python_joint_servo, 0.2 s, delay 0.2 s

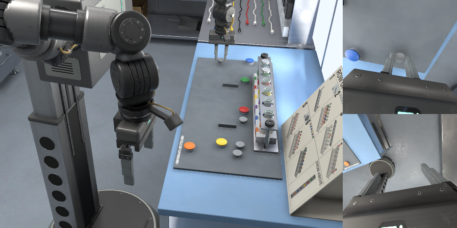R joints -18 125 19 117 -71 27 133, 395 -487 319, 0 0 -100, 0 -100 0, 110. L joints 95 75 -123 101 -62 -4 -147, 388 551 43, 1 0 -100, -99 -15 -1, 29. Torso joints 812. Base. Camera 651 -1112 915, -23 78 -58, 96 28 0
right.servo_j([-0.318, 2.174, 0.325, 2.049, -1.239, 0.474, 2.326])
right.gripper.move(0.110)
left.servo_j([1.652, 1.314, -2.144, 1.766, -1.076, -0.075, -2.566])
left.gripper.move(0.029)
torso.move(0.812)
base.move(0.000, 0.000, 0.000)

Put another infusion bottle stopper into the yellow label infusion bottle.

right.servo_j([-0.320, 2.174, 0.325, 2.047, -1.239, 0.474, 2.325])
left.servo_j([1.744, 1.208, -2.059, 1.835, -1.237, -0.027, -2.387])
left.gripper.move(0.020)
